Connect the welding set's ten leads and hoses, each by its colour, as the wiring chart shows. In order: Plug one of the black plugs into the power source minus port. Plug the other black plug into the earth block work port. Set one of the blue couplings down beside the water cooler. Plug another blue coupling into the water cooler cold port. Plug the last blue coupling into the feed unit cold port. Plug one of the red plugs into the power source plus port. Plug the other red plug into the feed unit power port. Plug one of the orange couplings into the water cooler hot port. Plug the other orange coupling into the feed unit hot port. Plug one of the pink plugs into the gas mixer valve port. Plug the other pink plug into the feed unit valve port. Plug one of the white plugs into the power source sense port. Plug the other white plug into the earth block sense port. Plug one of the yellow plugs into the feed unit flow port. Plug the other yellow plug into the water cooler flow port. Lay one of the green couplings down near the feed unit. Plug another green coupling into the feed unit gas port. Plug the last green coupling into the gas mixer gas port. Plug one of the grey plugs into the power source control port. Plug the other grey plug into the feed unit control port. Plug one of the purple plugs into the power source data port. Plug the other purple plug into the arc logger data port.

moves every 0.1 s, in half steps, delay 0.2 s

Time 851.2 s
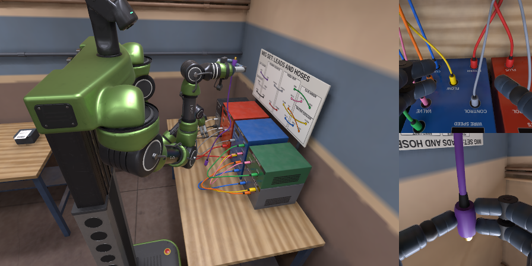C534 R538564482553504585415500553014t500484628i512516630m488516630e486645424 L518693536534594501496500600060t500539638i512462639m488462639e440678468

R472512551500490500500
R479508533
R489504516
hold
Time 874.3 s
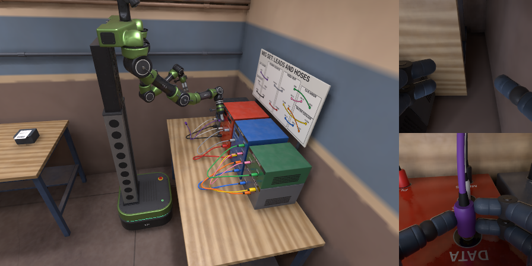C534 R552716614510599502477500597014t500484628i512516630m488516630e475649576 L481693713534594501497500600060t500539638i512462639m488462639e403678645

hold
hold
hold
hold
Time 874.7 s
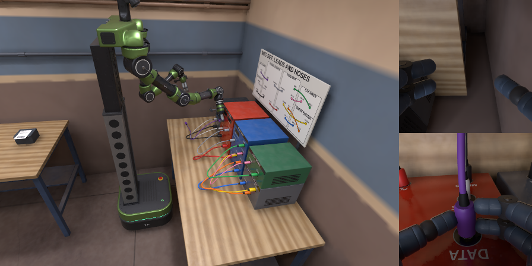C534 R552716614511599502478500597014t500484629i512516630m488516630e475650576 L481693713534594501497500600060t500539638i512462639m488462639e403678645

hold
Rt500508495i500492496m500494498
R500498498t500511493i500490494m500492496
Rt500513491i500488493m500490495
R502496498500500498500m500490496
R504496498t500510494i500490495m500493497
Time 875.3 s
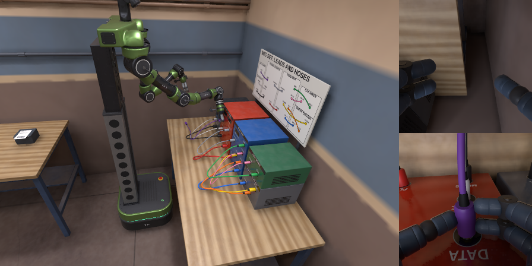C534 R552716614510599502477500597014t500485628i512516630m488515630e475650576 L481693713534594501497500600060t500539638i512462639m488462639e403679645

hold
R506498500t500512493i500489494m500491496
Rt500513492i500488493m500490495
R508498500t500515491i500486493m500488495
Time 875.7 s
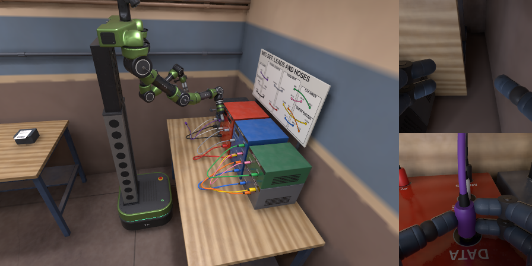C534 R552716614511599502477501597013t500485628i512516630m488515630e475649576 L481693713534594501497500600060t500539638i512462639m488462639e402679645

hold
R510496500
Rm500489495
R510496500
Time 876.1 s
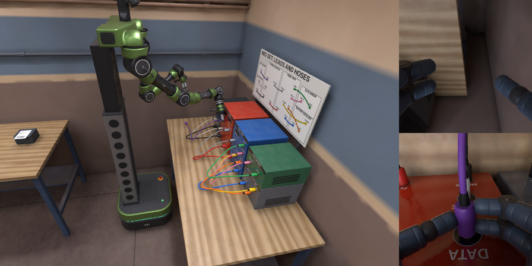C534 R552716614511599502477501597013t500485627i512515630m488515630e475649577 L481693713534594501497500600060t500539638i512462639m488462639e403678645

R512498500
hold
R514498499502500498500
hold
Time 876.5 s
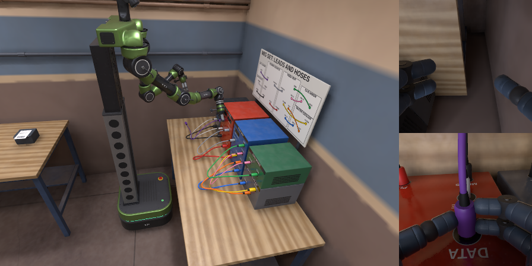C534 R553716614511599502477501597013t500485627i512515630m488515630e476648577 L481693713534594501497500600060t500539638i512462639m488462639e403678646

R514496501
R514496501
hold
hold
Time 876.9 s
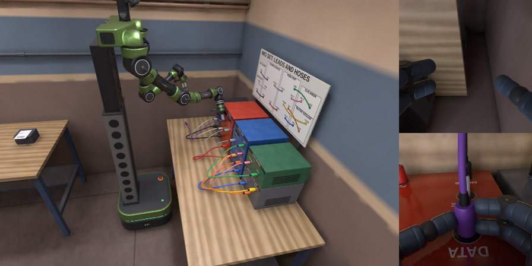C534 R554716614512599502477500597013t500485627i512515630m488515630e476648577 L481693713534594501497500600060t500539638i512462639m488462639e403678646

hold
hold
R506496500
hold
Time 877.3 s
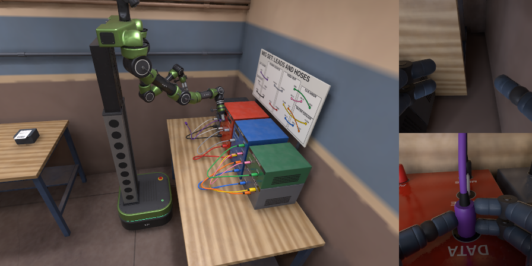C534 R554716614512599502477500597013t500485627i512516630m488515630e476647577 L481693713534594501497500600060t500539638i512462639m488462639e403678646

R502496498
R500496498
R498496498
R496496496
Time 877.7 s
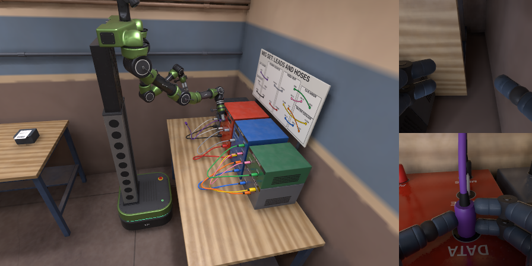C534 R554716614512599503477500597013t500485627i512516630m488515630e476648577 L481693713534594501497500600060t500539638i512462639m488462639e403678646

R494496496
R492496496
hold
hold
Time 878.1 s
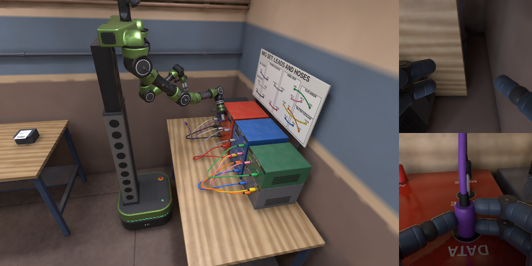C534 R554716614512599503477500597013t500485627i512516630m488515630e475649576 L481693714534594501497500600060t500539638i512462639m488462639e403679645

hold
Ri500486491
hold
hold
hold
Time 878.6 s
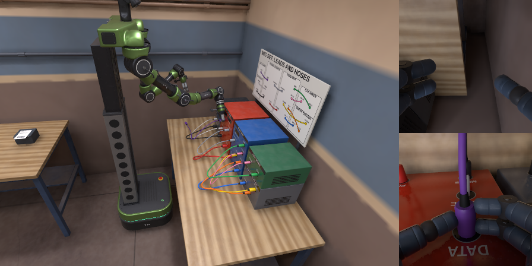C534 R554716614512599503478500597013t500485628i512516630m488515630e475649576 L481693714534594501497500600060t500539638i512462639m488462639e402679645

R496496496
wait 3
Rt500509495i500491495m500493497
R494498496t500501499i500498499m500499499
R492498496t500499500i500501500m500501500
Rt500498500i500502500m500502500
Rt500497500i500503500m500503500
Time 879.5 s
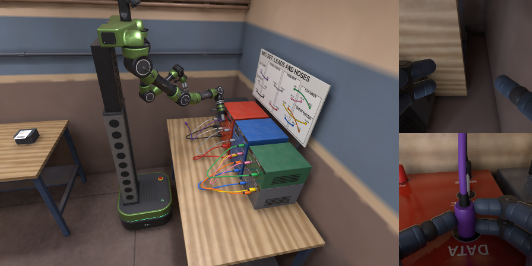C534 R554715614512599503477500597015t500484628i512516630m488516630e475649576 L481693714534594501497500600060t500539638i512462639m488462639e402678645

Rt500494500i500505500m500506500
Rt500493501i500505500m500506500
Rt500495501m500504500
hold
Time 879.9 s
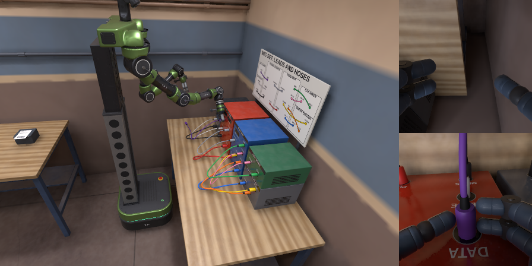C534 R553715614512599503477500597023t500480628i512520630m488520630e475650576 L481693713534594501497500600060t500539638i512462639m488462639e402678645

hold
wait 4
R498490498e504488502 L498490498e502492502
R498476498e504472502 L498476498e502478502
R498456498e504456502 L498456498e504460502
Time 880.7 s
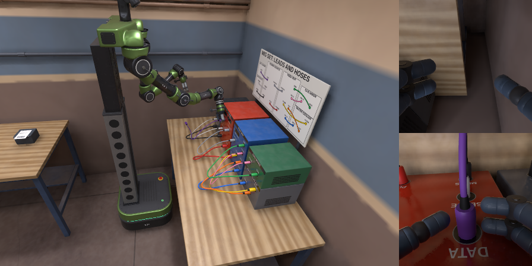C534 R553715614512599503477500597029t500476629i512523630m488523630e475649576 L481693713534594501497500600060t500539638i512462639m488462639e403678645

R498440496e504446502 L498440496e504448504
R498432496e502440500 L498432496e506444504
R498436496e504440502 L498434496e504442504
R498446496e504438502 L498446498e500444500
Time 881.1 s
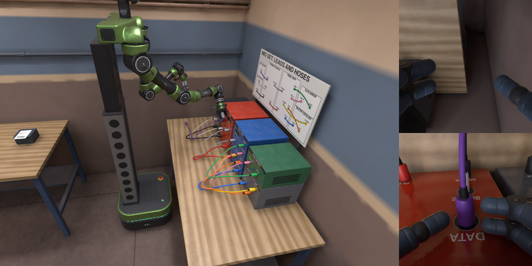C534 R553709614512599503477500597029t500476629i512523630m488523630e474642576 L481686714534594501497500600060t500539638i512462639m488462639e403671646

R498466498 L498466498
R498482498
hold
hold
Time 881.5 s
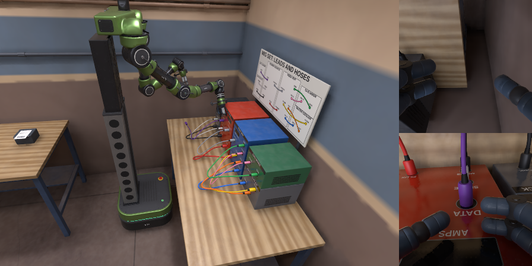C534 R553701614512599503477500597029t500476629i512523630m488523630e475635576 L481679713534594501497500600060t500539638i512462639m488462639e403664645

hold
hold
R494494492m500501500 L498502494500496500500
R487490486500500498500t500498500i500502500m500502500 L500508490500492500500
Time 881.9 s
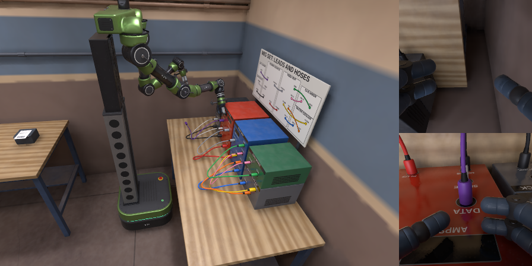C534 R553701614512599503477500597029t500476629i512523630m488523630e475635576 L481678714534594501497500600060t500539638i512462639m488462639e403664646

R477484479502498494500 L499522484498484502500t500496500i500503500m500503500
R467478469504498490500t500497500i500503500m500503500 L501536476496478504500t500497496i500503496m500503496
R454470460504498488500 L503550470496470504500t500496499i500503499m500503499
R446464450503496486500t500496500i500504500m500504500 L503558464494464504500t500499496i500502496m500502496
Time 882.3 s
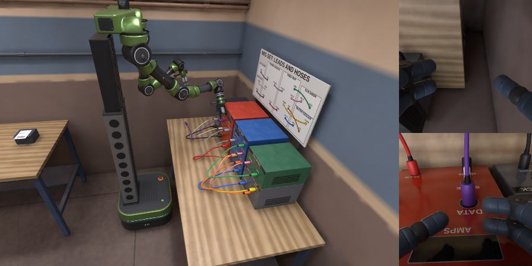C534 R550699612514599503477500597033t500474629i512525630m488525631e470641573 L481682712533594502490501599056t500537637i512464638m488464638e402664645

R444462444503496486500i500503500 L503564464494460504500t500498499i500501499m500501499
R446464440503496486500t500496500i500504500m500504500 L502566462494460504500t500494498i500504499m500504499
R451466436504496488500t500496500i500504500m500504500 L502566462494460504500t500500499i500499500m500500499
R457468430504496490500t500496501i500504501m500504501 L502568462494458504500t500496498i500503499m500503499
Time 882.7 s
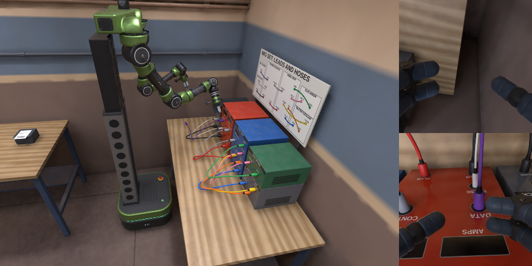C534 R542693604522597506475500597041t500470629i512528631m488528631e459651564 L482692707530595506469504595051t500534634i512466635m488466635e400664643

R465470423502496492500t500495503i500505503m500505503 L502566462492458504500t500501496i500500496m500500496
R469474419502496492500t500496504 L500566462492458504500t500499499i500501499m500501499
R473476419t500494507i500506507m500506507 L501562464492460502500t500493497i500505498m500505498
R475478419500496496500t500496505i500504505m500504505 L501560466492460502500t500501500i500499500m500499500
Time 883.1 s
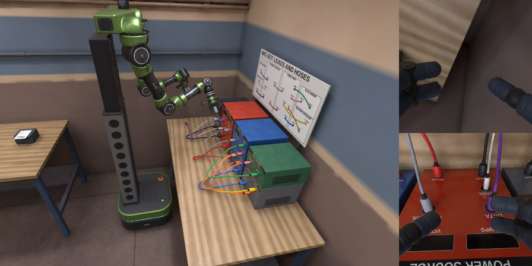C534 R537688592527596508472500596051t500465632i512533633m488533633e450657555 L482703701526596509448506585047t500532631i512468633m488468633e401664643

R477478417500496496500t500496508i500504507m500504507 L499556468494458502500t500497498i500503499m500502499
R479478417500496496500t500497505i500503505m500503505 L499554470494458502500t500501499i500499498m500499498
R479480417500496496500t500496508i500506508m500506508 L497550470496458502500t500498498i500498500m500498500
R479480417500496496500t500496504i500504505m500504505 L497548472496458500500t500496498i500499500m500499500
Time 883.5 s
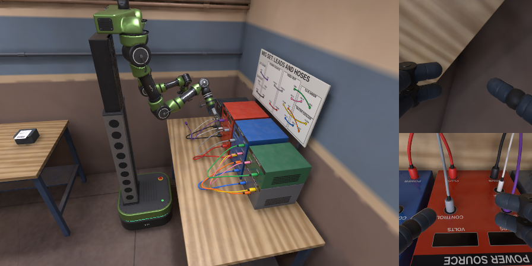C534 R533685579529595509470500595062t500460640i512539640m488539640e443661548 L483712696523597511430509571042t500529630i512470632m488470632e403664644

R477480419500496496500t500492504i500508504m500508504 L497546472496458500500t500499500i500498500m500501499
R479480419502496496500t500496502i500503502m500503502 L497546472496458500500t500498499i500501499m500504498
R479482419t500491501i500508501m500508501 L497546472496458500500t500501501i500501498m500502499
R481484417500496498500t500498501i500501501m500501501 L497546472496458500500i500504499m500504500
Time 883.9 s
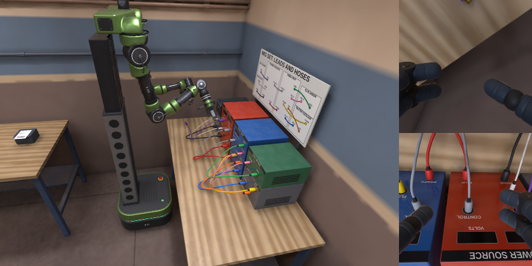C534 R530682566531595511468500595077t500453645i512546646m488547646e436663542 L482720691520597514415510552041t500527629i512468632m488470631e405664644

R483486417500496498500t500492500i500508500m500508500 L497544472496460500500
R487486416500496496500t500497500i500503500m500503500 L497544474496460500500t500498500i500502500m500501500
R487486416t500491500i500510500m500509500 L497546474496458500500t500494498i500503499m500503499
R489486416500498496500t500496500i500504500m500503500 L497546474496458498500t500499500i500501500m500501500
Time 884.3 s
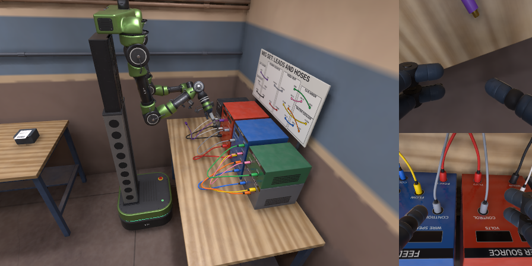C534 R528680553532594512466499594089t500446645i512552647m488553647e430664537 L482728687516597516406510532038t500528630i512472631m488473631e408664645

R491488416t500491500i500510500m500509500 L497546474496458498500t500498499i500503499m500503499
R493490414500498498500t500496500i500504500m500504500 L497548474496458500500t500501501i500503500m500502500
R493490414500498498500t500491500i500509500m500510500 L497552474496458502500t500498500i500501500m500501500
R493490414500498498500t500496500i500503500m500504500 L499558474496460504500t500500501i500502501m500501501
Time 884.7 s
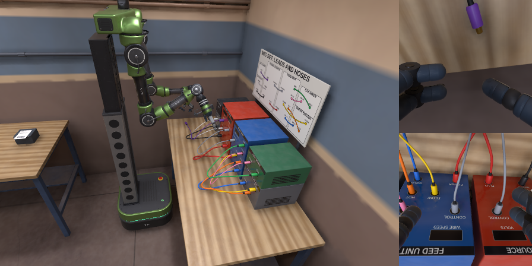C534 R527678540533594513465500594104t500439645i512561647m488560647e426664535 L482736683513598518401511508033t500525629i512474630m488475630e411663646

R493490414500498496500t500491500i500509500m500509500 L499564476496460508500t500498500i500501500m500501500
R493492416t500496500i500504500m500504500 L497568476494462510500t500500501i500502500m500501500
R491492422500498498500t500492500i500508500m500508500 L497566480494464512500
R493490430t500496500i500504500m500504500 L495560482494468512500t500501500
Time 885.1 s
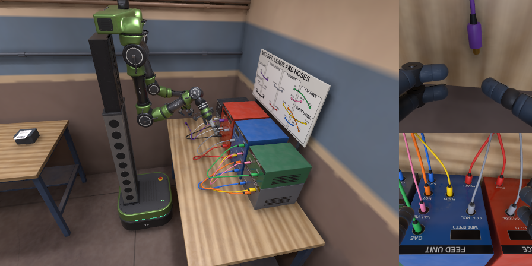C534 R526676526534593514463500593121t500431646i512569647m488568647e424664534 L482746679505598518401508486031t500524629i512476631m488476630e418662648

R494492446t500495500i500504500m500504500 L495546486494476510500
R496494462500500498500t500498500i500502500m500502500 L496530490496482508500
R497496478
L498506498
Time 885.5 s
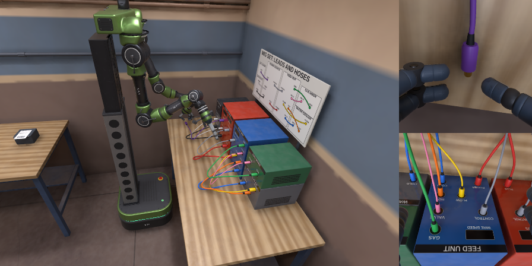C534 R525675517534593514463500593126t500425645i512574647m488574647e424664534 L481754677496599516404501471031t500524629i512477631m488476630e427660651

hold
hold
hold
hold
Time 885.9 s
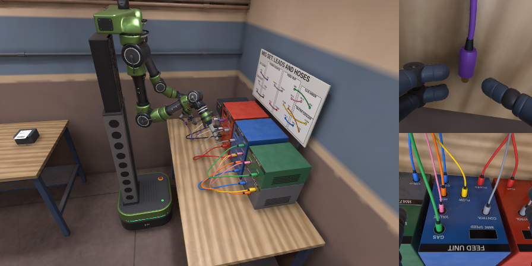C534 R525675516535593514463500593126t500425645i512574647m488574647e424664534 L481755676495599515405500469031t500524629i512477631m488476630e428659651

hold
hold
R496500502 L500500500
hold
hold
R498498500
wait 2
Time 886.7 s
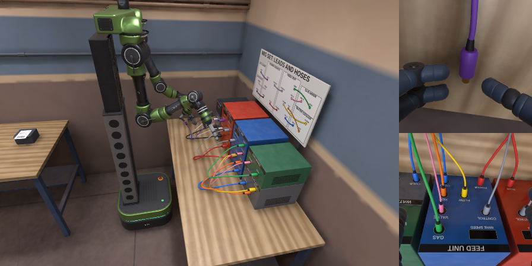C534 R525675516535593514463500593126t500425645i512574647m488574647e424664534 L482755676495599515405500469031t500524629i512477631m488476630e428659651

L498500498
L500504496
L500508494
L500510492
L498510490
L498510490498500498500
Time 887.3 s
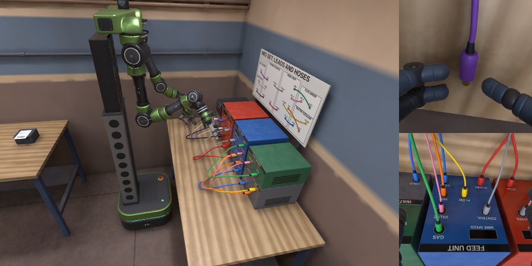C534 R525675516535593514463500593126t500425645i512574647m488574647e424664534 L482757676495599515405500469031t500524629i512477631m488476630e429659651

L498510490
L498512492
L498512494
L500512496e518488503
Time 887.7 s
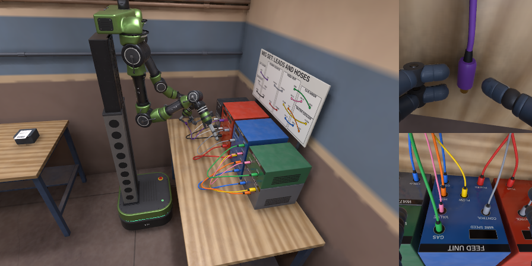C534 R525675516535593514463500593126t500425645i512574647m488574647e424664534 L482758674496599515405500469031t500524629i512477631m488476630e430659651

L498512498
L500512500
L498510500
L500508500
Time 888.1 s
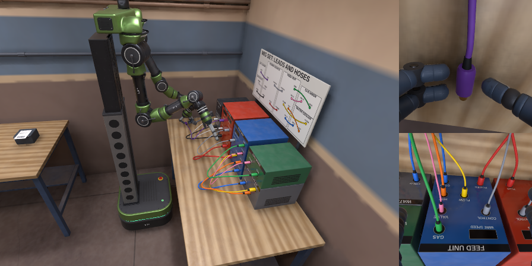C534 R525675516535593514463500593126t500425645i512574647m488574647e423664534 L482761674495599515405500469031t500524629i512477631m488476630e432657652

L498506500
L498504500
L498504500
L498504500
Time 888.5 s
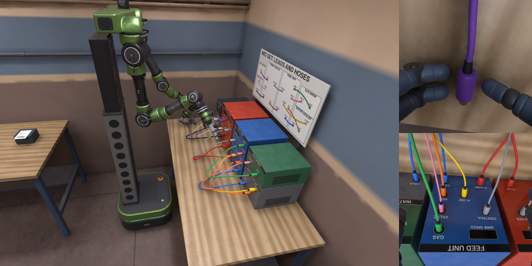C534 R525675516535593514463500593126t500425645i512574647m488574647e423664534 L482762674496599515405500469031t500524629i512477631m488476630e433656652

hold
L498502500
L498502500
L498504500
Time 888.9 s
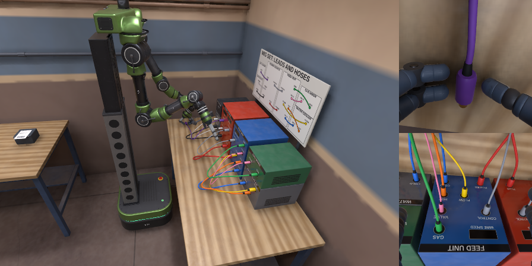C534 R525675516535593514463500593126t500425645i512574647m488574647e423664534 L482763674496599515405500469031t500524629i512477631m488476630e434656652

L498504500
L498504500
L498504500
L498498500
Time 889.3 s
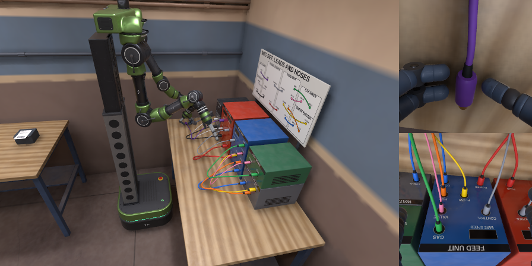C534 R525675516535593514463500593126t500425645i512574647m488574647e423664534 L482763674496599515405500469031t500525629i512477630m488476630e435656652

hold
Li500500501
Lt500499501
hold
hold
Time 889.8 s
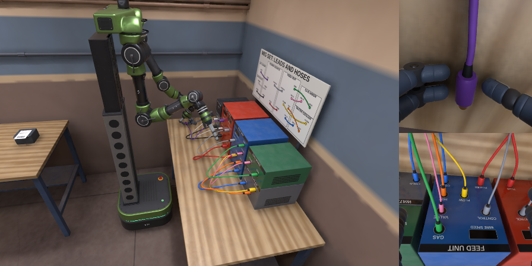C534 R525675516535593514463500593126t500425645i512574647m488574647e423664534 L482763674496599514405500469031t500525629i512477630m488476630e435656652

L496502502t500499500i500501500
L496502504t500496498i500503499m500503499
L496502506t500494497i500505498m500505499
L496502504t500492496i500506498m500506498
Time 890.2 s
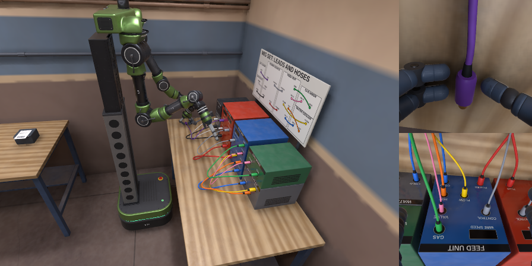C534 R525675516535593514463500593126t500425645i512574647m488574647e423664534 L482763674496599514405500469030t500523630i512477631m488476630e435656652

Li500506498m500505498
Lt500495498i500505499m500505499
Lt500496499i500504499
Lm500504500
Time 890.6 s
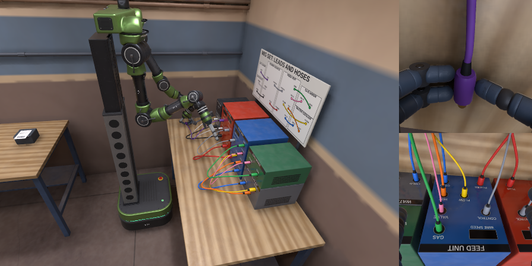C534 R525675516535593514463500593126t500425645i512574647m488574647e423664534 L482764675496599514405500469017t500516626i512483629m488482629e435656653

Lt500496499i500504499
Lt500496499m500504499
Li500505499
L498496500t500498500i500503499m500503499
